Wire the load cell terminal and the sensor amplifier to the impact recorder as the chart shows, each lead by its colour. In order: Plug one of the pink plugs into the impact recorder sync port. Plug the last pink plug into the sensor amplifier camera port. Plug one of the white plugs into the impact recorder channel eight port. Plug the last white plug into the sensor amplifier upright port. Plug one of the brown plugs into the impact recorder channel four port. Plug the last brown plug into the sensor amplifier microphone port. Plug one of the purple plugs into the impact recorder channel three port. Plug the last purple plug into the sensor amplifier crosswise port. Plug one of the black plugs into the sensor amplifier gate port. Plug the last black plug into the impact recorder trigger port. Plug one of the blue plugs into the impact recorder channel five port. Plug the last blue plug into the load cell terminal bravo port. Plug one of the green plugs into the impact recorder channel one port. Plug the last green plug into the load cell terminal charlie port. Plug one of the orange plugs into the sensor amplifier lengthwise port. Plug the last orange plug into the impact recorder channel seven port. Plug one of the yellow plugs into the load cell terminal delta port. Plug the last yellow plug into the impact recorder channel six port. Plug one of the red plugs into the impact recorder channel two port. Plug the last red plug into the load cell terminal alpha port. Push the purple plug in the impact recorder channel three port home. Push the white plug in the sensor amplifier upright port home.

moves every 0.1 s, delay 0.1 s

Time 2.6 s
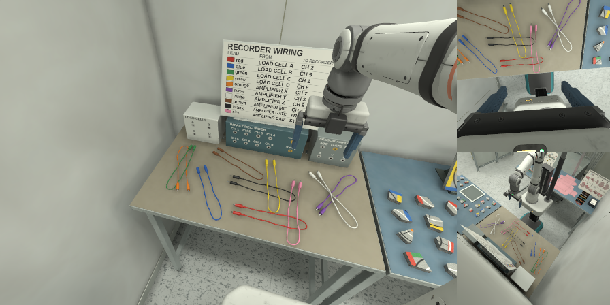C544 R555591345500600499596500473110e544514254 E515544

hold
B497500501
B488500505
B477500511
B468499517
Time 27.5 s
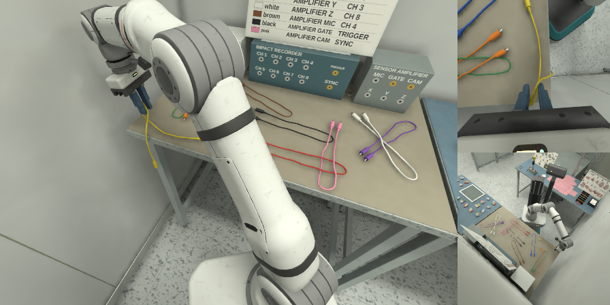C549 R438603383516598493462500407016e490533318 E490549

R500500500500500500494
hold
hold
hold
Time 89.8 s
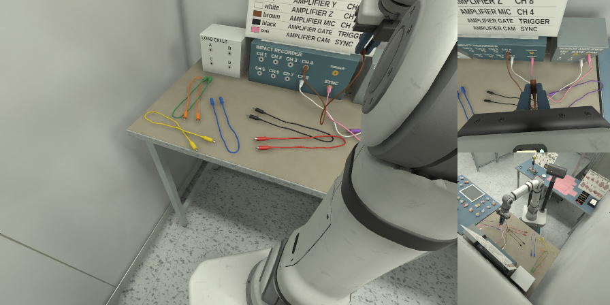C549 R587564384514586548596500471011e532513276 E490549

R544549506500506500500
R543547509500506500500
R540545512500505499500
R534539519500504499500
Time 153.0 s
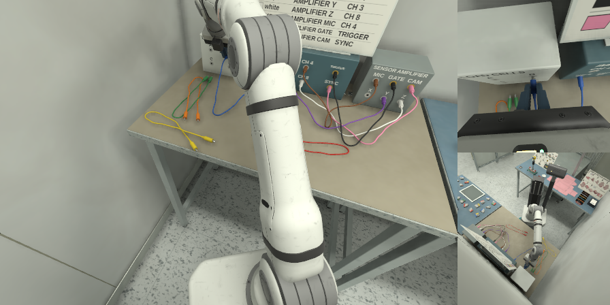C549 R500594452519586547592500461011e513537336 E490549

R506502512
R505502509
hold
R503502503
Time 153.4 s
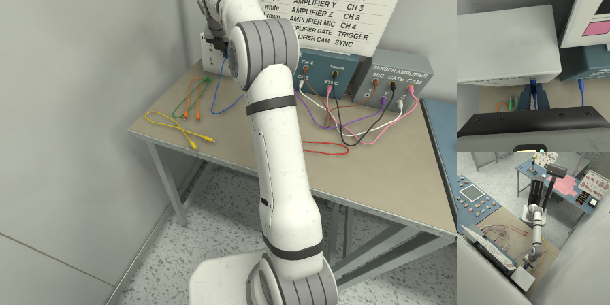C549 R501594454519587546592500461011e513539338 E490549

R501501499
hold
hold
R501501499499500500511
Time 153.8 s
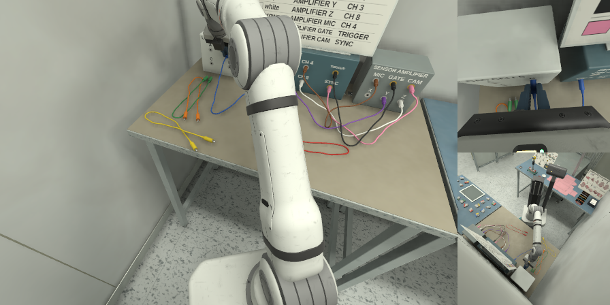C549 R501594453519586548592500462011e513537336 E490549

hold
hold
hold
R499498498
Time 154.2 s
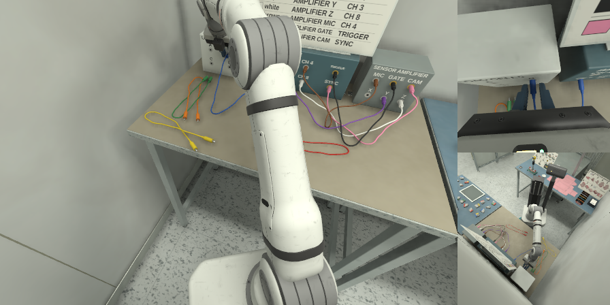C549 R501595453519586547592500462022e513538336 E490549

R497494494
R494489489501500499500
R487487482502499499500
R478491478503496499500
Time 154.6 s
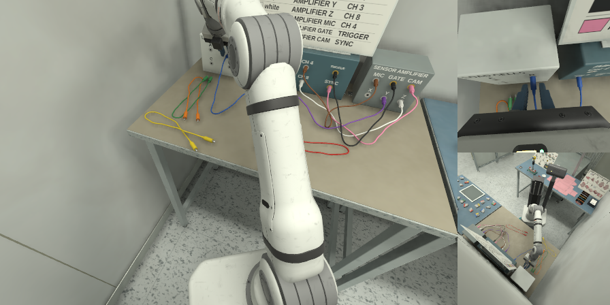C549 R499592450520585548592500462022e512534331 E490549

R469508482505493498500
R464527490507492498500
R469536499506492498500
R480534504504494499500
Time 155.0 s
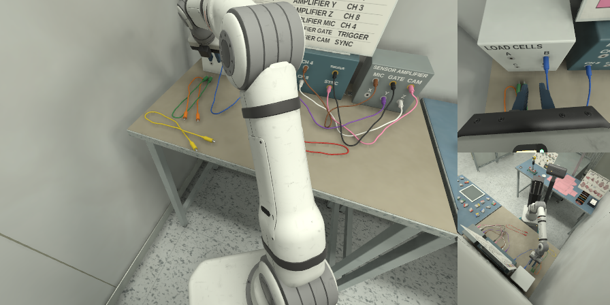C549 R485598444517581557596500471022e508531326 E490549

R491527507502497500500
R498518507
R501508504
R501502501
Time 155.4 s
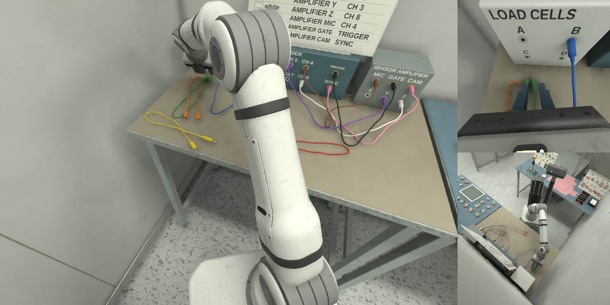C549 R482608446515579559597500475022e507534329 E490549

hold
hold
R500501500500504500495
R500502501500508500500
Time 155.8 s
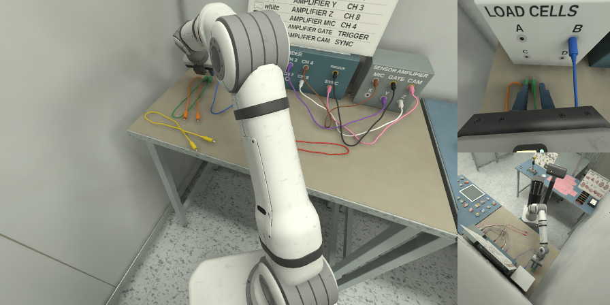C549 R482608446515579559597500475022e506534330 E490549

R500504501500512500500
R501504501500515500500
R501505501500516500500
R500506501500516500500
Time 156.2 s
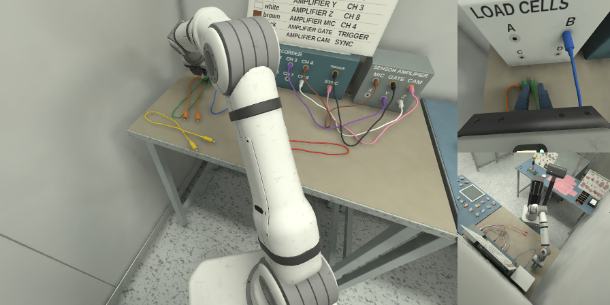C549 R482610447527579555590500456017e502539333 E490549

R500505501500515500500
R500505501500515500500
R501509501500512499500
R502513502500508499500
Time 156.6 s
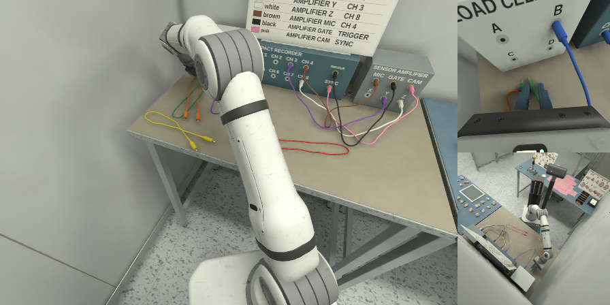C549 R482613447538579548578500437017e498545338 E490549

R502512501500504500500
R501510501
hold
hold
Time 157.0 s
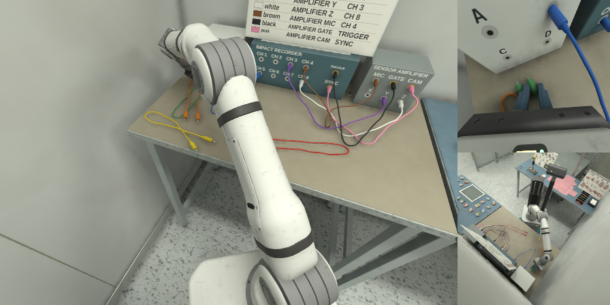C549 R483617448541579546574500433017e497547340 E490549

R500503500500500500483
hold
hold
hold
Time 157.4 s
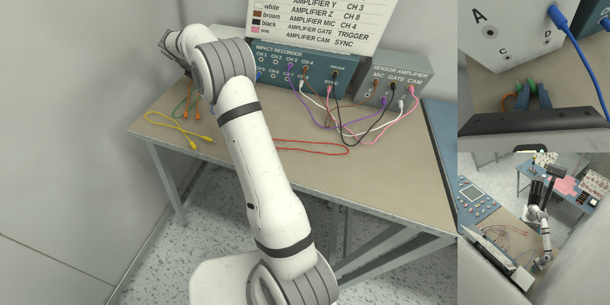C549 R483617448542579546574500433012e497547340 E490549

hold
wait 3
R500503501500500501510
R500503501500500501507
hold
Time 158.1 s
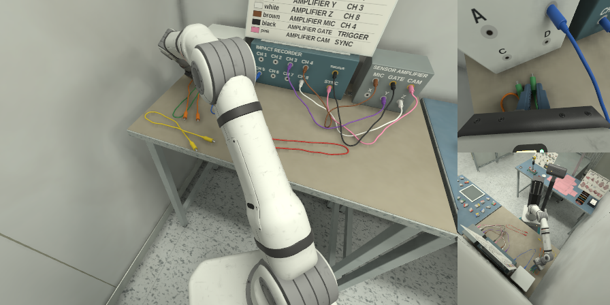C549 R482617448541579546574500433017e497547340 E490549

hold
R502502501
R505501503499500499500
R507500504500500499482
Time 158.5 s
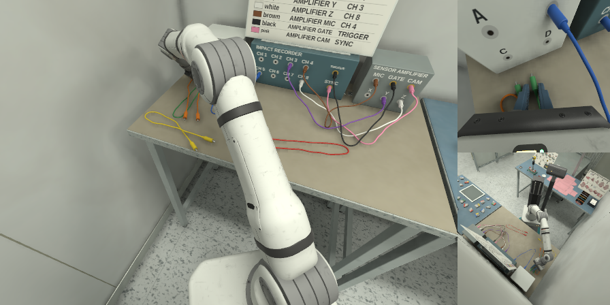C549 R483617448541579546574500433018e498547340 E490549

hold
R501500500500500500500
hold
hold
